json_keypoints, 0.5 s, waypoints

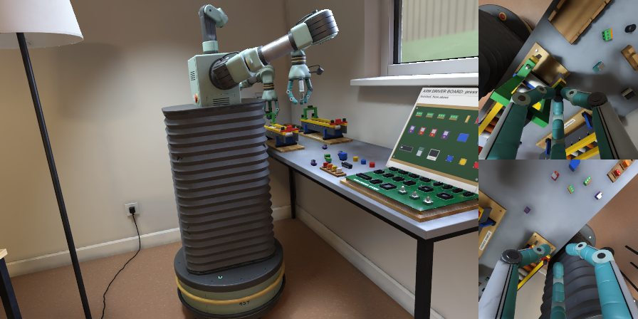R 359 -159 969, 0 0 -100, -98 -20 0, 29, tips 0 -22 146, 20 11 147, -20 11 146. L 379 280 859, 1 0 -100, 30 95 0, 11, tips 0 13 146, 12 -7 146, -11 -7 146. Base. Camera -253 -1479 1093, 23 94 -24, 96 -26 -10
{"right": {"points": [359.3, -159.4, 1089.4, 383.4, -154.1, 969.4, 335.2, -164.2, 969.3], "thumb": [0.0, -22.4, 146.1], "index": [20.0, 11.1, 146.5], "middle": [-19.5, 11.4, 146.3]}, "left": {"points": [377.7, 280.6, 978.9, 383.4, 294.7, 858.9, 374.3, 265.6, 858.9], "thumb": [0.0, 13.1, 145.8], "index": [11.6, -6.7, 145.6], "middle": [-11.5, -6.7, 145.7]}, "base": [0.0, 0.0, 0.000]}

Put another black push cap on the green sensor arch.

{"right": {"points": [359.3, -159.3, 1089.4, 383.6, -154.1, 969.4, 335.1, -164.3, 969.3], "thumb": [0.0, -23.0, 146.3], "index": [20.1, 11.2, 146.5], "middle": [-19.8, 11.7, 146.4]}, "left": {"points": [376.7, 281.7, 967.3, 381.5, 290.1, 847.3, 375.5, 271.0, 847.4], "thumb": [0.0, 3.1, 141.2], "index": [-0.7, 0.6, 138.0], "middle": [1.9, 0.9, 138.4]}, "base": [-0.1, -0.1, 0.000]}
